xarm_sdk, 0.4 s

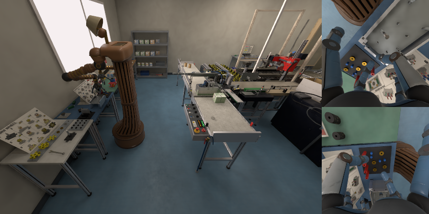R 419 -384 199, 0 1 -100, -66 75 0, 60, tips 0 -40 178, 146 0 157, 0 40 179, -146 0 157. L 399 -124 143, 2 -1 -100, -2 100 -1, 11, tips 0 15 178, 118 0 176, 0 -16 178, -118 0 176. Base. Camera -602 1650 1101, -1 -82 -58, -100 1 0
right.set_servo_cartesian([418.5, -384.2, 198.7, 179.7, 0.2, -138.8])
right.set_gripper_position(262)
right.move_thumb(0.0, -39.9, 178.5)
right.move_index(146.3, -0.1, 157.1)
right.move_middle(0.0, 39.9, 178.9)
right.move_ring(-146.3, -0.1, 157.1)
left.set_servo_cartesian([399.5, -123.6, 142.7, -179.3, 0.9, -178.6])
left.set_gripper_position(50)
left.move_thumb(0.0, 15.1, 178.0)
left.move_index(117.9, 0.0, 175.9)
left.move_middle(0.1, -15.9, 178.4)
left.move_ring(-118.1, 0.0, 176.0)
base.move(0.0, 0.0, 0.0)

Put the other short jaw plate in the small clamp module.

right.set_servo_cartesian([418.3, -384.6, 198.7, 179.8, 0.2, -138.8])
right.move_thumb(0.0, -39.8, 178.5)
right.move_index(146.2, -0.1, 157.2)
right.move_middle(0.0, 40.1, 178.4)
right.move_ring(-146.2, -0.1, 157.2)
left.set_servo_cartesian([406.8, -73.4, 210.3, -179.9, 0.6, -178.7])
left.set_gripper_position(84)
left.move_thumb(0.0, 19.2, 179.0)
left.move_index(143.1, 0.0, 159.3)
left.move_middle(0.1, -20.4, 178.4)
left.move_ring(-144.7, 0.0, 158.2)
